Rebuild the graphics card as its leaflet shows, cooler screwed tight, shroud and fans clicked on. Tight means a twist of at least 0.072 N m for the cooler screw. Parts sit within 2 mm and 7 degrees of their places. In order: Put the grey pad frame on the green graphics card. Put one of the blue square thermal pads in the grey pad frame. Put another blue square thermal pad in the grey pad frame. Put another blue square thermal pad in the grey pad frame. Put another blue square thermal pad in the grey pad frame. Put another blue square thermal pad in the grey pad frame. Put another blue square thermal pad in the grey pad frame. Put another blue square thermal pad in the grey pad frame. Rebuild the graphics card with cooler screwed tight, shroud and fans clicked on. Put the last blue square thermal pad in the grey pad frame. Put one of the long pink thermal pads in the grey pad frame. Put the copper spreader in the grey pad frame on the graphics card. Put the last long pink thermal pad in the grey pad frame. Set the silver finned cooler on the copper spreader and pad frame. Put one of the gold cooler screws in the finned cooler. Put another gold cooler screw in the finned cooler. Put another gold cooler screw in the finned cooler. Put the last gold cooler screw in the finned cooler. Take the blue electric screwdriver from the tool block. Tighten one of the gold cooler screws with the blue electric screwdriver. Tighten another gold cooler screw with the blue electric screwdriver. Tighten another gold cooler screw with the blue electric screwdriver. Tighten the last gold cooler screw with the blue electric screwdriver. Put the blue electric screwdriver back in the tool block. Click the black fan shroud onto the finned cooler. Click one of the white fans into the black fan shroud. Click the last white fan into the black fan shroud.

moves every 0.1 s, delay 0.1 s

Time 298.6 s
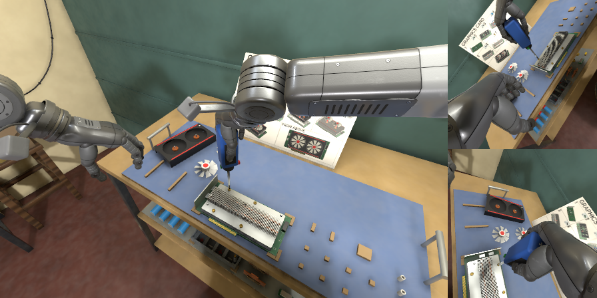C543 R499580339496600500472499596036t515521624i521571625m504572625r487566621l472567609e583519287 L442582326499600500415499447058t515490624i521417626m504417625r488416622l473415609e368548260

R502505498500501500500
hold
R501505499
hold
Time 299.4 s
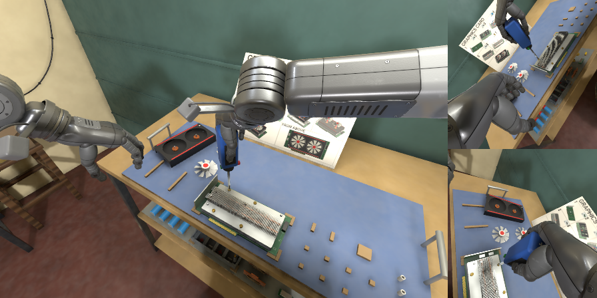C543 R499580339496600500473499596036t515521624i521571625m504572625r487566621l472567609e583519287 L442582326499600500415499447058t515490624i521417626m504417625r488416622l473415609e368548260

hold
R502505499500501500500
Rt501535487
hold
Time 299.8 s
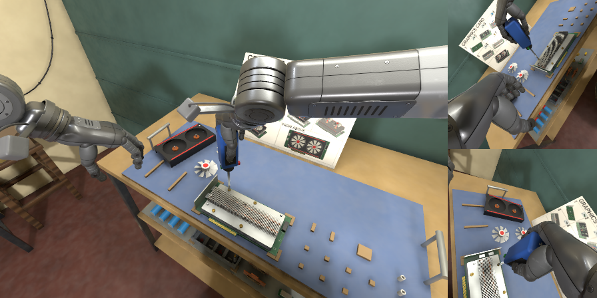C543 R499580339495600500474499597036t515521624i521571625m504572625r487566621l472567609e583519287 L442582326499600500415499447058t515490624i521417626m504417625r488416622l473415609e368548260

R501505498
hold
R501505499
hold
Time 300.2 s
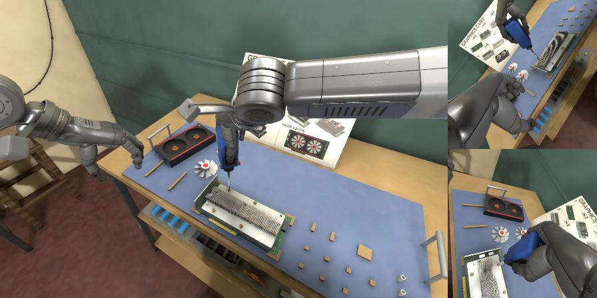C543 R499581339495600500474499597036t515521624i521571625m504572625r487566621l472567609e583519287 L442582326499600500415499447058t515490624i521417626m504417625r488416622l473415609e368548260

R501505499499501500500
R501506498
hold
hold
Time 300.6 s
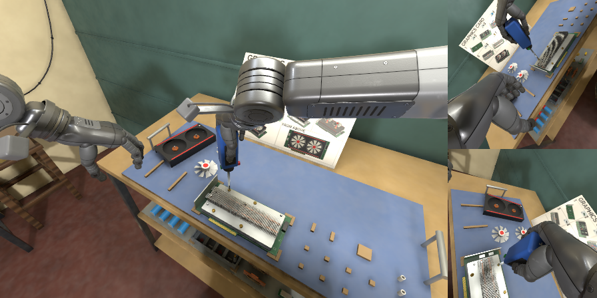C543 R499581339495600500475499597036t515521624i521571625m504572625r487566621l472567609e582519287 L442582326499600500415499447058t515490624i521417626m504417625r488416622l473415609e368548260

hold
hold
hold
hold
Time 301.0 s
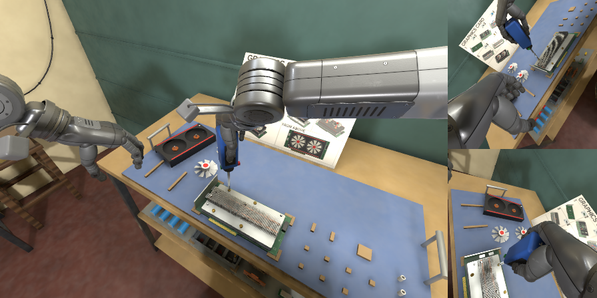C543 R499581339495600500475499597036t515521624i521571625m504572625r487566621l472567609e582519287 L442582326499600500415499447058t515490624i521417626m504417625r488416622l473415609e368548260

hold
R502505499500501499500
hold
R501505498
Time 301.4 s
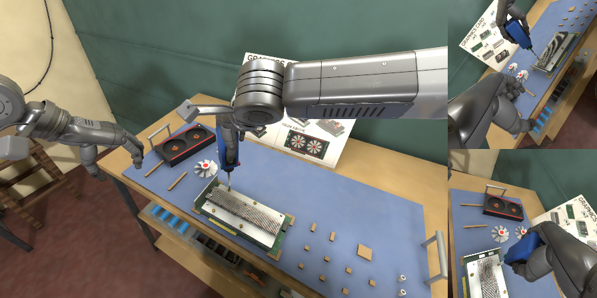C543 R499581339496600500476499597036t513521624i521571625m504573625r487567621l472567609e582519287 L442582326499600500415499447058t515490624i521417626m504417625r488416622l473415609e368548260

Rt504535489
R501498499500500500500
Rt511535489m500486496
Rt515536489i499483495
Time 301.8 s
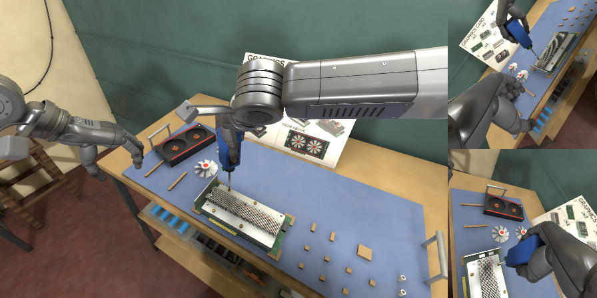C543 R499581339496600500475499597036t510520624i521569625m504572625r487567622l472567609e582519287 L442582326499600500415499447058t515490624i521417626m504417625r488416622l473415609e368548259

hold
Rt506537488i499480494
hold
R501499500t501536487i500478493m500489496
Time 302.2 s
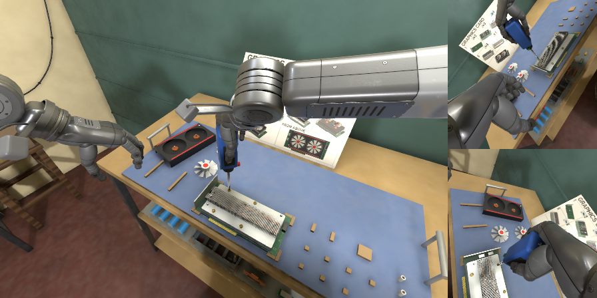C543 R499581339496600500475499597036t518521624i520571626m504571625r488565621l472567609e582519287 L442582326499600500415499447058t515490624i521417626m504417625r488416622l473415609e368548259

R501497499500499500500
R501496499
R501496499501498500500
R501496499t500536487
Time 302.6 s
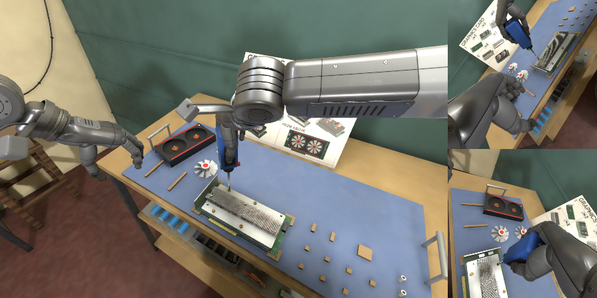C543 R499581339496600500474499597036t517521624i521571626m503571625r488565621l472567609e582519287 L442582325499600500415499447058t515490624i521417626m504417625r488416622l473415609e368548259

R501496499501498500500
R501496499
R501496499500498501500
hold
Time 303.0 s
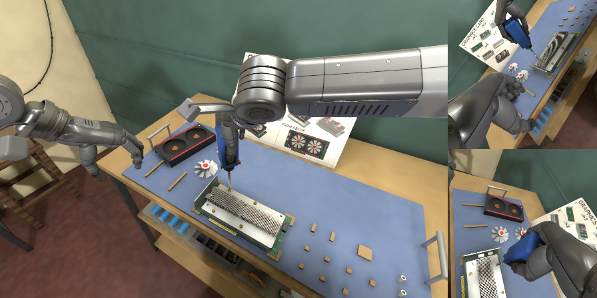C543 R499580339496600500471499596036t516521624i521571626m503572625r488566621l472567609e583519287 L442582325499600500415499447058t515490624i521417626m504417625r488416622l473415609e368548259

hold
R500498499
hold
hold
R501494498
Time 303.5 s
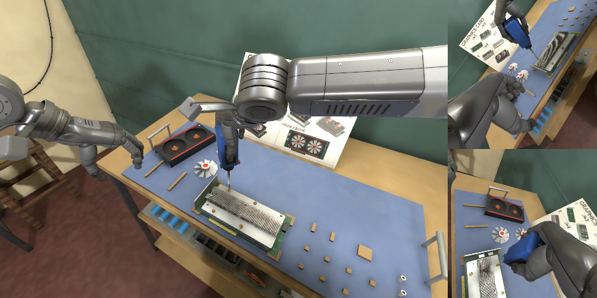C543 R499580339496600500471499596036t516521624i521571626m503572625r488566621l472567609e583519287 L442582325499600500415499447058t515490624i521417626m504417625r488416622l473415609e368548259

R501489497
R497482493
R492480487
R485485475e489485496
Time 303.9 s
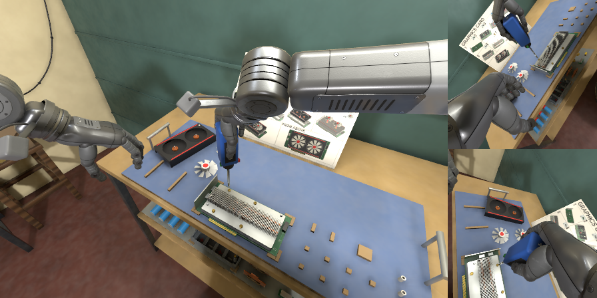C543 R498576338495600500471499596036t516521624i521571626m503572625r488566621l472567609e582517286 L442582325499600500415499447058t515490624i521417626m504417625r488416622l473415609e368548259

R480492466t500536488m501488496e486485497
R480497464499500499500e485487498
R484498470e485490499
R490501480
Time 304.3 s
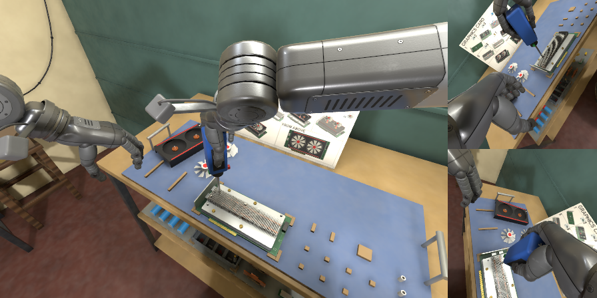C543 R491573326496600500471499596036t514520624i521571626m504572625r488566621l472567609e578512285 L442582326499600500415499447058t515490624i521417626m504417625r488416622l473415609e368548259

R495502489
R499501495
Rt503536487
hold
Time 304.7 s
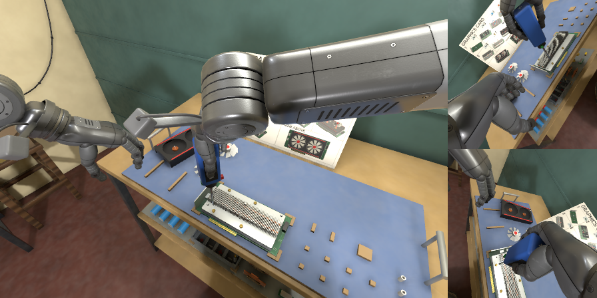C543 R489574322496600499471500596036t514520624i521570625m504572625r488566621l472567609e576511285 L442582326499600500415499447058t515490624i521417626m504417625r488416622l473415609e368548259

hold
R502502499500500501500
R503506499499500502500
R503509499499500502500
R502508499t504536487
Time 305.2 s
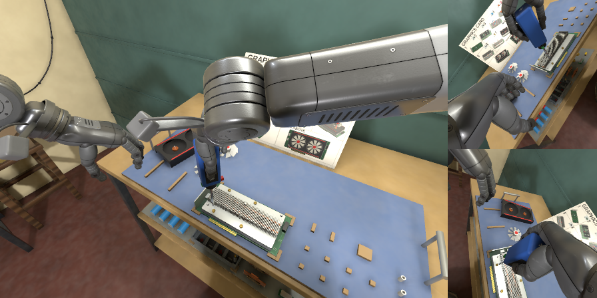C543 R489576322495600498471500596036t514520624i521571625m504572625r488566621l472567609e578513286 L442582326499600500415499447058t515490624i521417626m504417625r488416622l473415609e368548259

R501506499
R500504499
R501503498
R501502498
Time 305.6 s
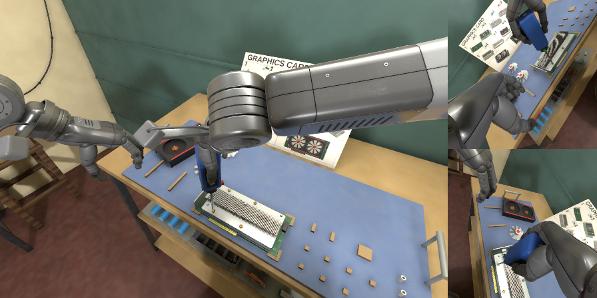C543 R489579322494600498471500596036t514520624i521571626m504572625r488566621l472567609e577515286 L442582325499600500415499447058t515490624i521417626m504417625r488416622l473415609e368548259

hold
R501500499
hold
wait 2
Rt505536487
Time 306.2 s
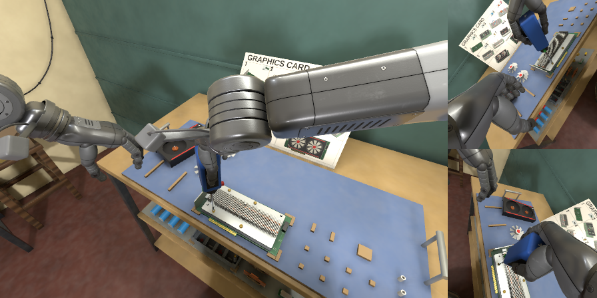C543 R489580322494600498471500596036t514520624i521571625m504572625r488566621l472567609e577515286 L442582326499600500415499447058t515490624i521417626m504417625r488416622l473415609e368548259

R501502499
R501503498
R501504498
hold
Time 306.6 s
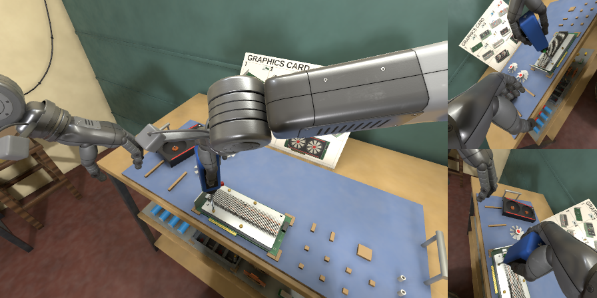C543 R489580322494600499471499596036t516520624i521571626m504572625r488565621l472567609e577515287 L442582326499600500415499447058t515490624i521417626m504417625r488416622l473415609e368548260

R501504499499501500500
hold
hold
R501504498t502536488r501498500
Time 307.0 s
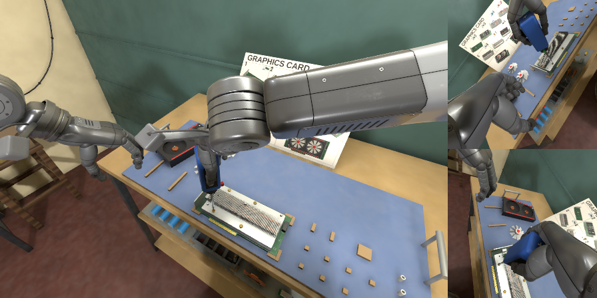C543 R489580322494600498472500596036t516521624i521571626m504572625r488565621l472567609e577515287 L442582326499600500415499447058t515490624i521417626m504417625r488416622l473415609e368548260

hold
R501505498
hold
R501504499500501500500
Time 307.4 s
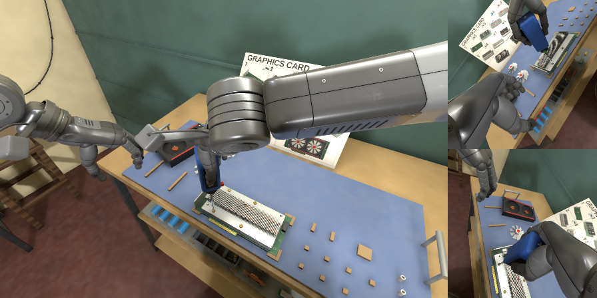C543 R489580322494600499472500596036t516520624i521571625m504572625r488566621l472567609e577515287 L442582326499600500415499447058t515490624i521417626m504417625r488416622l473415609e368548260

hold
hold
R501504498
hold
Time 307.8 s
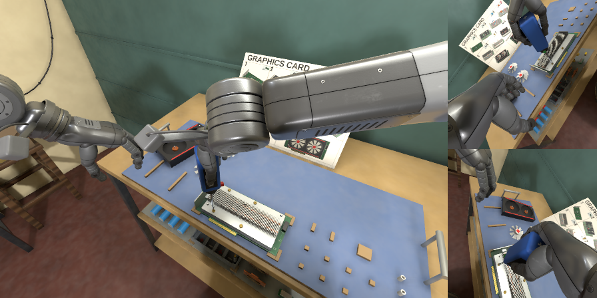C543 R489580322494600499473499596036t516520624i521571626m504572625r488566621l472567609e577515287 L442582326499600500415499447058t515490624i521417626m504417625r488416622l473415609e368548260

hold
hold
R502505498499501500500
hold
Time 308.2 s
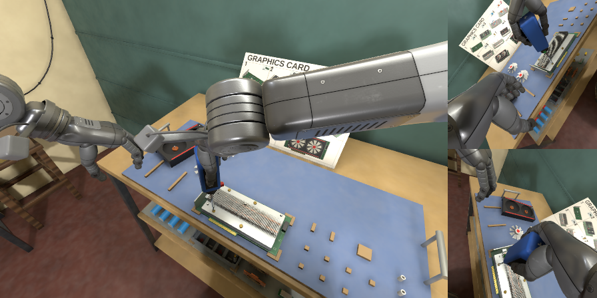C543 R489580322494600499473499596036t516520624i521571626m504572625r488566621l472567609e577515287 L442582326499600500415499447058t515490624i521417626m504417625r488416622l473415609e368548260

hold
R501504499
hold
Rt501536488m500489497
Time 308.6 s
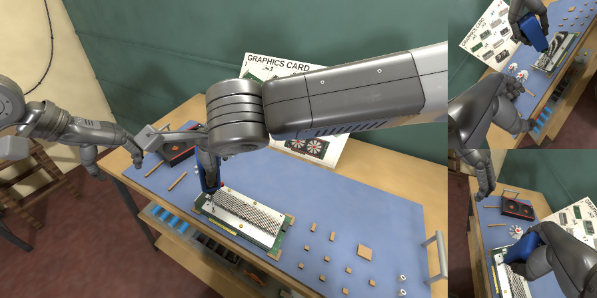C543 R489580322494600499474500597036t516520624i521571626m504572625r488566621l472567609e577515287 L442582326499600500415499447058t515490624i521417626m504417625r488416622l473415609e368548260

R501505498
hold
hold
hold
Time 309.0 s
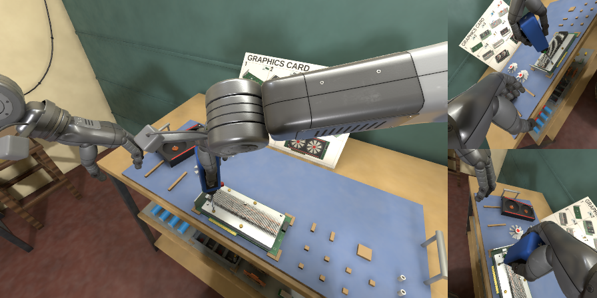C543 R489581322494600499474500597036t515520624i521571625m504572625r488566621l472567609e577515287 L442582326499600500415499447058t515490624i521417626m504417625r488416622l473415609e368548260

R501504498499501500500
hold
hold
hold
